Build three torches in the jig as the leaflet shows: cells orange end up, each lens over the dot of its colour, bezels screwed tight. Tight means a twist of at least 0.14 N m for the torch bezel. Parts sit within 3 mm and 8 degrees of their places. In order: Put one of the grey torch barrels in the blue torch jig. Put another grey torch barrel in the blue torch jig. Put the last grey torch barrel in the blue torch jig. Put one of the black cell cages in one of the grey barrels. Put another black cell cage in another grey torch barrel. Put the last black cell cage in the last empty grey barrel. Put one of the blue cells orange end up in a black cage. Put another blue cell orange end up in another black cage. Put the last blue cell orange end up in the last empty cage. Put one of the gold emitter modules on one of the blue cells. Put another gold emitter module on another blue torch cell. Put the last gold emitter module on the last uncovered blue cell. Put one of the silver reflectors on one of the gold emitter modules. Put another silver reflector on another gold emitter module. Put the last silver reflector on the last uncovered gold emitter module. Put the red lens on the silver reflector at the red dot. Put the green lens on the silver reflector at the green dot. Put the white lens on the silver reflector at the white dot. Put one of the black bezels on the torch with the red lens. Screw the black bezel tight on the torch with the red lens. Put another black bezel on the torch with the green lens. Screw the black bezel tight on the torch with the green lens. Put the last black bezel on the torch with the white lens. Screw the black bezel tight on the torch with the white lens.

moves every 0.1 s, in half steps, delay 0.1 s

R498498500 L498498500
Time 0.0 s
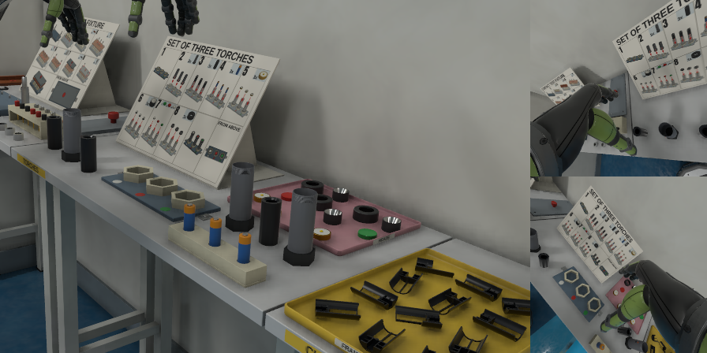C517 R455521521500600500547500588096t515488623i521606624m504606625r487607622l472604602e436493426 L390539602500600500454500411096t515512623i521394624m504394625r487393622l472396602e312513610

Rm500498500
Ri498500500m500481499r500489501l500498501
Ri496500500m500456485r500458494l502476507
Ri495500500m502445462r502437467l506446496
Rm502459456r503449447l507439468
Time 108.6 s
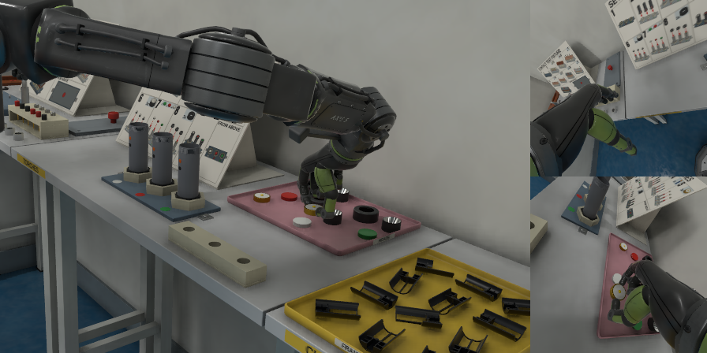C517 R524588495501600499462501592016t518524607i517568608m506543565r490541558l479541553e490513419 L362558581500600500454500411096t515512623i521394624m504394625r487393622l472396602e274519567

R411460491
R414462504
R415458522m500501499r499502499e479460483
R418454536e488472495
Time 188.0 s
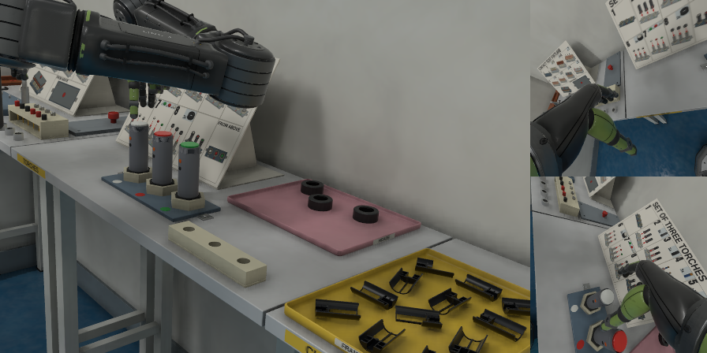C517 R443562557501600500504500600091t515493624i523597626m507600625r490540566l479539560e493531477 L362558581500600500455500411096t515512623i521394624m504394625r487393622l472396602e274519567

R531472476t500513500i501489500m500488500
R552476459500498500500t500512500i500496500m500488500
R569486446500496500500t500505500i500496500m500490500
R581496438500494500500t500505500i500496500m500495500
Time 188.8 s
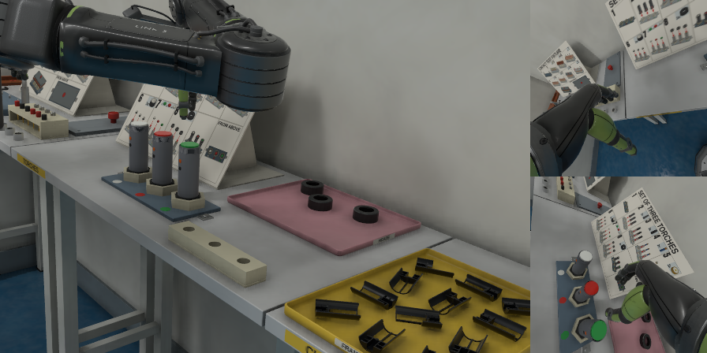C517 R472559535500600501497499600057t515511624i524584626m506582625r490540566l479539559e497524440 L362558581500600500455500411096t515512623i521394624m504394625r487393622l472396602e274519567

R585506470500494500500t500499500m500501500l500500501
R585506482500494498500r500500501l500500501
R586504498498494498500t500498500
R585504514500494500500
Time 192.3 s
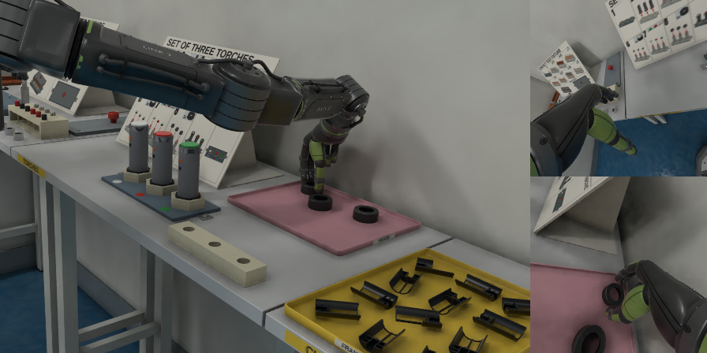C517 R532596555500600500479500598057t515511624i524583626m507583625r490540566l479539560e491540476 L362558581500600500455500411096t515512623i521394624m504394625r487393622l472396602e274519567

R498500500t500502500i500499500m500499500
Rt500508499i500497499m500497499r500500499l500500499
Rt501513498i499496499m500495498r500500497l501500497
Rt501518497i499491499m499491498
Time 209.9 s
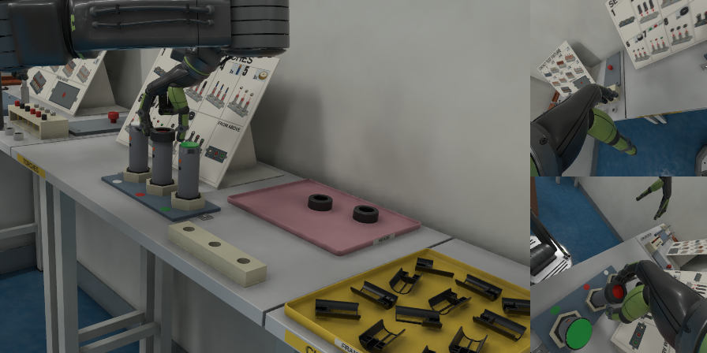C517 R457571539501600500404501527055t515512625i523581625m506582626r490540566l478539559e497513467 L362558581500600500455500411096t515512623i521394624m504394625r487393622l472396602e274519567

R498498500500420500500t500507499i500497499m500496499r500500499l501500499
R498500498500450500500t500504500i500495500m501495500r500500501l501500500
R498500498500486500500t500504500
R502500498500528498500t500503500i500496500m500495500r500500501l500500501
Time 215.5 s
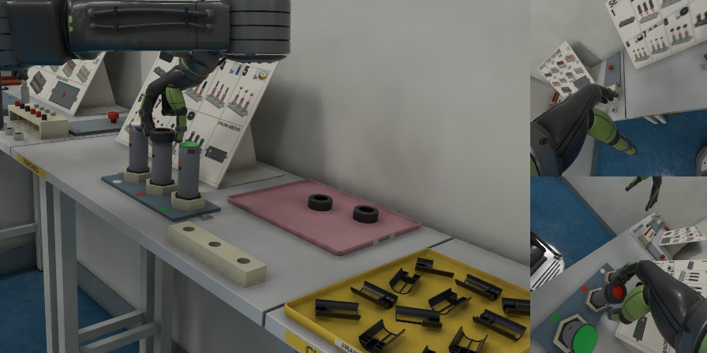C517 R457571539501600500409501541056t515512624i524582625m507582626r490540566l479539559e497514463 L362558581500600500455500411096t515512623i521394624m504394625r487393622l472396602e274519567

R498500500500408500500t500503500i500499500m499498499
R498498498500424500500t500509500i500496500m499496499r500500499l500500499e482498571
R500500498500458498500t500504500i500495500m500495500r500500501l500500501
R500500498500486498500i500495500m500496500
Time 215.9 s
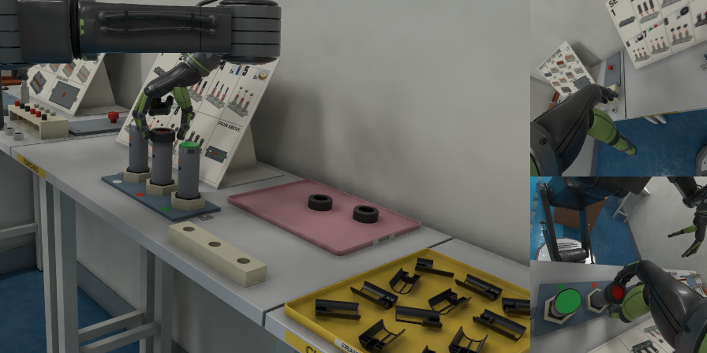C517 R457571539500600500402500480045t515518624i524578625m506578625r490540565l479539559e494515476 L362558581500600500455500411096t515512623i521394624m504394625r487393622l472396602e274519567

Rt500499500i500499500m500501500r500500501l500500501
Rt500508499i499498499m500499499r500500499l500500499
Rt501515498i499495499m500495499r500500497l500500497
Rt501518497i499493499m500492498l501500497
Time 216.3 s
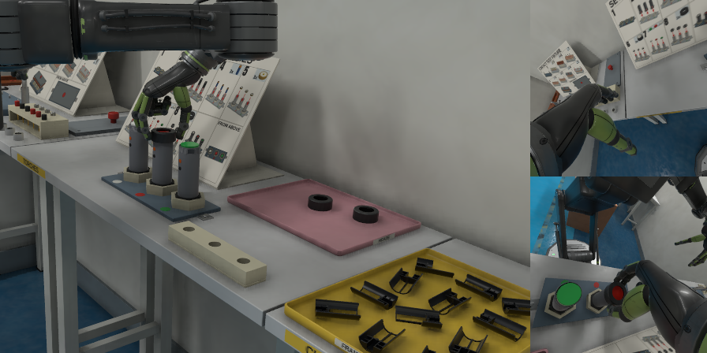C517 R457571539500600500402500478043t515519624i524576625m506577625r490540566l479539559e494515477 L362558581500600500455501411096t515512623i521394624m504394625r487393622l472396602e274519567

Rt501515497i499492499r500500497
R500498498500502500500t501516497i499490499m500490498r500500497l501501497
R500498498500528500500
R500498498502560500500r500500497
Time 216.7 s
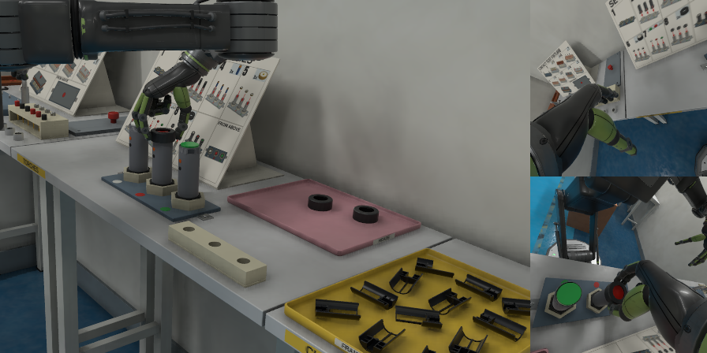C517 R457571539500600500402500481041t515521624i524576625m506577625r491540562l479540556e495515475 L362558581500600500455500411096t515512623i521394624m504394625r487393622l472396602e274519567

R500498496502584500500r500500497l500500498
R502500496500596500500e514490419
R502498498500596500500r500501497l500500498
R500498498502590500500e503484438
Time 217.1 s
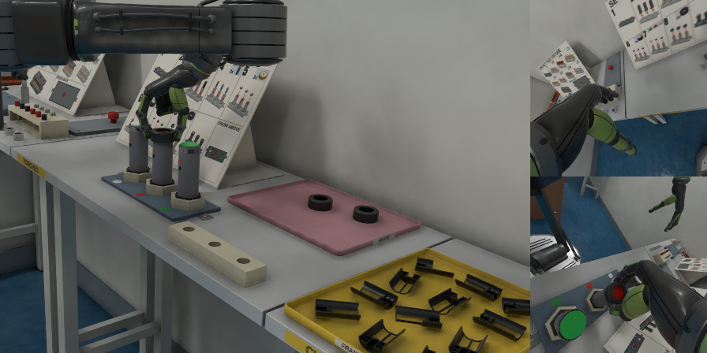C517 R457571539501600499410501544041t515521624i524576625m506576625r491540559l479540553e498514458 L362558581500600500454501411096t515512623i521394624m504394625r487393622l472396602e274519567

R500500498502584500500
R500500498502576500500r499501499l500501499
R500500498500570500500
R500500498500570500500e499484488
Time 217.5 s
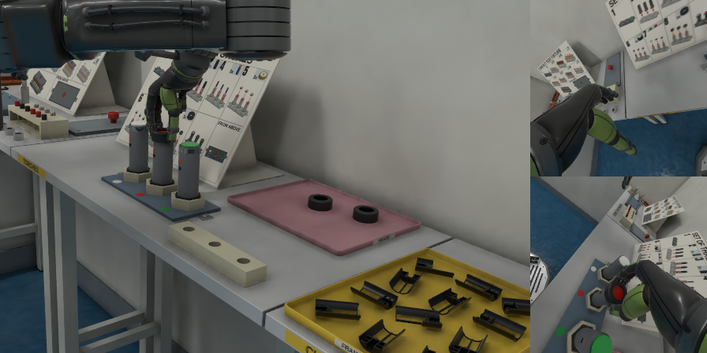C517 R457572539501600500458501591041t515520624i524576625m506576625r490541557l479541552e498511450 L362558581500600500455500411096t515512623i521394624m504394625r487393622l472396602e274519567

R500500498500568500500r500502499l500501499
R498500498500568500500
R498500498500572500500e501494528
R500500498500580500500
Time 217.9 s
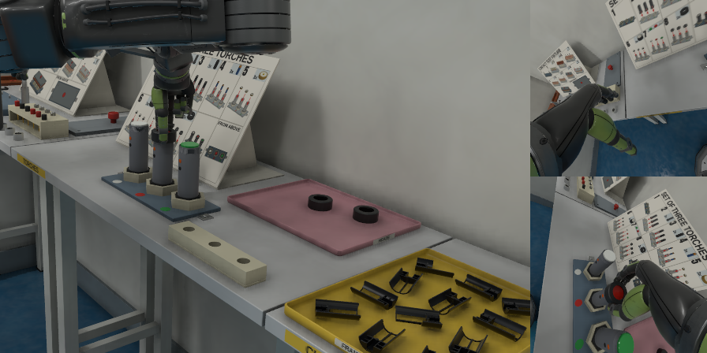C517 R457572539500600500510500600041t515520624i524575625m506576625r490543556l478542551e498509452 L362558581500600500455500411096t515512623i521394624m504394625r487393622l472396602e274519567

R500500500500588500500
R500500500500596500500e487488597
R500502500498604500500
R500502500498606500500e466488618
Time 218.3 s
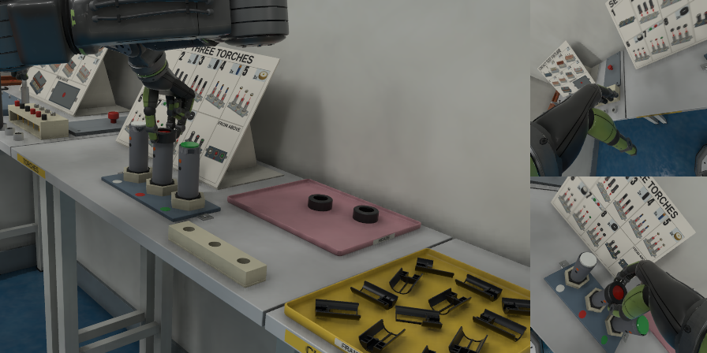C517 R457571539500600501566500576041t515520624i524575625m506576625r490543556l478542551e495507472 L362558581500600500455500411096t515512623i521394624m504394625r487393622l472396602e274519567

R500502498498606498500e462492608
R502502496498606498500t502517497i499492499e449468599
R502502496498606500500e442452585
R502502496498606500500e442444569
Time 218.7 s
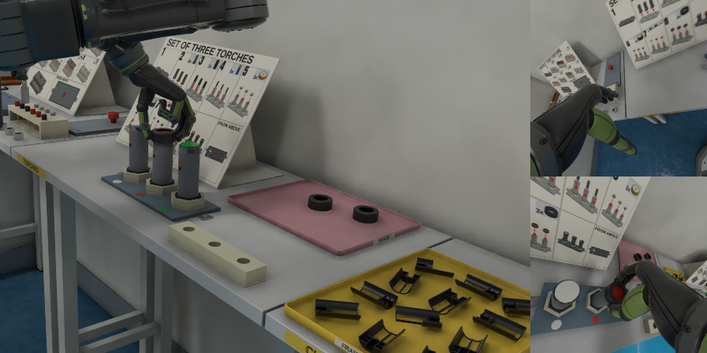C517 R457571539500600501600500506041t515520625i524575625m506576625r490543556l478542551e485501492 L362558581500600500455500411096t515512623i521394624m504394625r487393622l472396602e274519567

R502502496498604500500e447452555
R502500496498580500500e462470536
R500502496496550500500e467468524
R500502496498536502500e439426525
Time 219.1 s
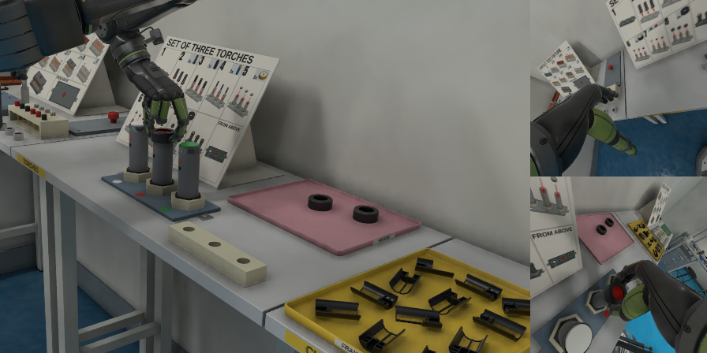C517 R457571539501600501583500444041t515520625i524575626m506575625r490543556l478542551e476492501 L362558581500600500455500411096t515512623i521394624m504394625r487393622l472396602e274519567

R502502496498534500500e423410524
R504500496500532500500t502512498i499495499m500495499e431436522
R504500498500520502500t501504500i500499500m500498500
R504498498500500502500t500499500i500501500m500501500
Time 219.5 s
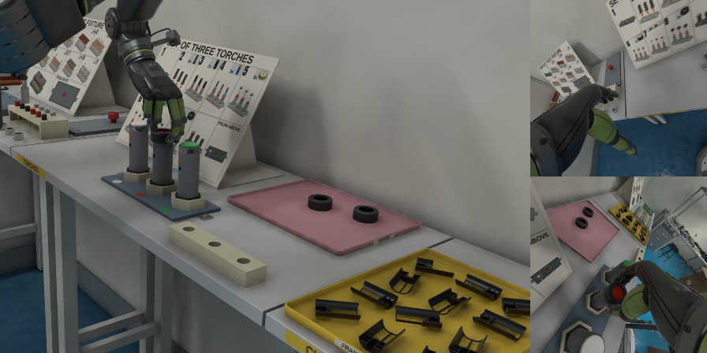C517 R457571539501600501568500426041t515519625i524575626m506576625r490543556l478542551e464478504 L361558581501600500455500411096t515512623i521394624m504394625r487393622l472396602e274519567

R502500496498464500500t500497500i500503500m500503500e512504493
R500500496498432500500t500495500i500506500m500506500e539522480
R498500496500412502500t500493500i500506500m500507500r500499502l500499501e558534465
R498498498500400502500m500503500r500498506l501498505e566538455
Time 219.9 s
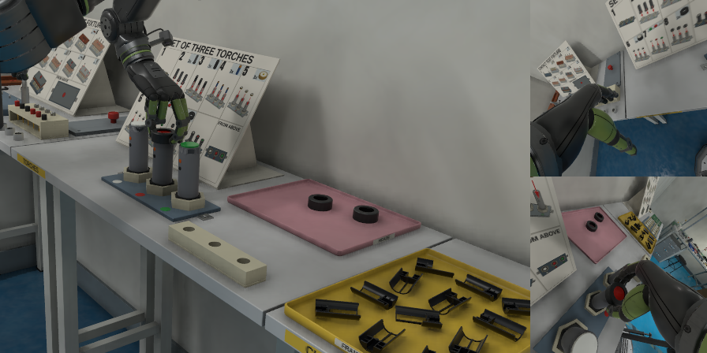C517 R457572539500600500593500462053t515513625i524580626m506581625r490543556l478542551e472482499 L362558581500600500454500411096t515512623i521394624m504394625r487393622l472396602e274519567

R500496498500396500500t500498500r500498505l500498504e565536445
R500498500502396500500r500497504l501498506e566538430
R500500500502396502500r500498503l500499504
R500498498502396500500t500501500r500499503l500500504e563540401
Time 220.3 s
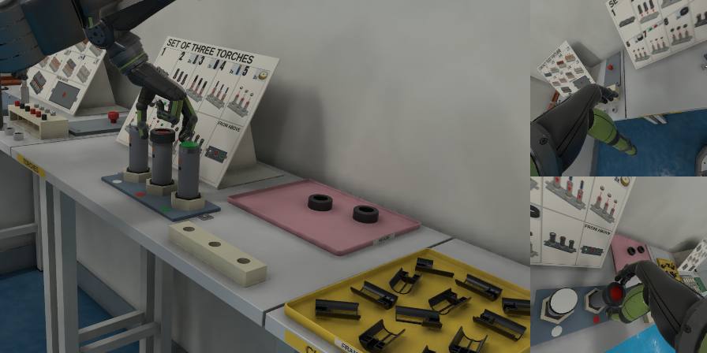C517 R457572539500600499595500531056t515511625i524582626m506582625r490540562l479539557e486490484 L362558581500600500454500411096t515512623i521394624m504394625r487393622l472396602e274519567

R498496498502396500500l500500502e562556387
R500498498502398502500
R502498498502402500500r500501501
R502498498502408500500r500501501
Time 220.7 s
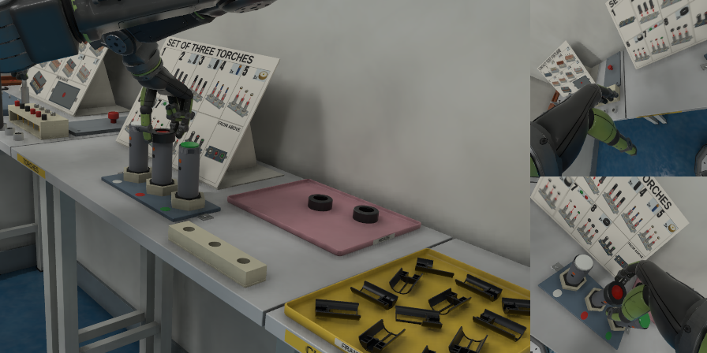C517 R457572539501600500537500593055t515512625i524582626m506582625r490539564l478539559e495499461 L362558581500600500455500411096t515512623i521394624m504394625r487393622l472396602e274519567

R502498500500418502500r500501501
R502498500500430502500r500500501
R500498500502436502500e499494480
R500496502502438502500e500502492
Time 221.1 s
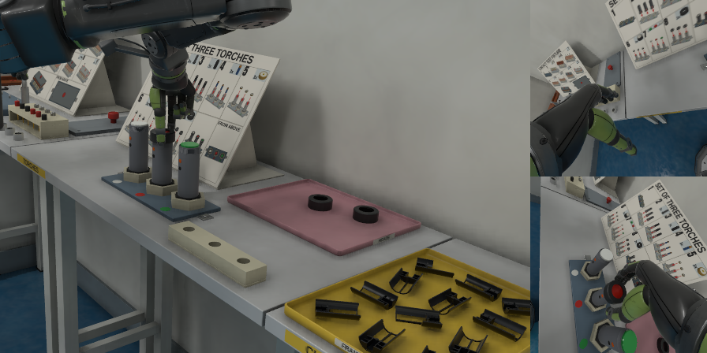C517 R457572539501600499487501599055t515512625i524582626m506582625r490540566l478539559e496501451 L362558581500600500455500411096t515512623i521394624m504394625r487393622l472396602e274519567

R502496502502440500500e504524498
R502498500500442500500e508540502
R500498498500438500500e507546516
R498498498500428500500e505546528
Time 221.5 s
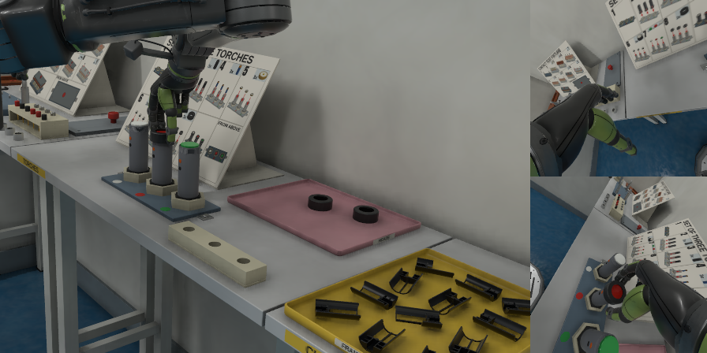C517 R457571539501600499445501583055t515512625i524582626m506582625r490540566l478539559e497508452 L362558581500600500455501411096t515512623i521394624m504394625r487393622l472396602e274519567

R498498498502418500500e502542542
R498500500502408500500
R498500500500400500500i500499500m500499500
R498498500500402500500t500511500i500489500m500490500
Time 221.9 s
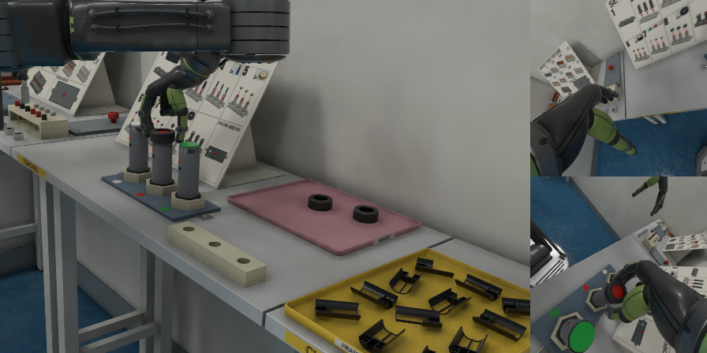C517 R457572539501600500405500532055t515512625i524582626m506582625r490540566l478539559e497515465 L362558581500600500455500411096t515512623i521394624m504394625r487393622l472396602e274519567

R498498498500414500500t500504500i500498500m500498500e482504579
R498498498500440498500t500504500i500496500m500495500
R500500498500474498500t500502499i500497499
R500502496500514500500t500509498i499493499m500494499r500501499l500500499
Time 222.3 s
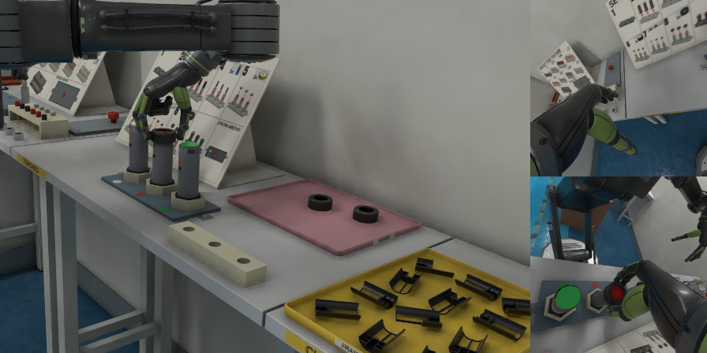C517 R457572539500600500402500478044t515517625i524576626m506576626r490540566l478539559e494515476 L362558581500600500455500411096t515512623i521394624m504394625r487393622l472396602e274519567

R500500496500548500500t501515497i499491499m500492498r500500497l501500497
R502498498500572498500t502517497i499491499m500492498e515490437
R502498498500586500500t503517497i499490499m500491498r500500497l501501497
R502498498500594500500i499490498r500500497l501501497
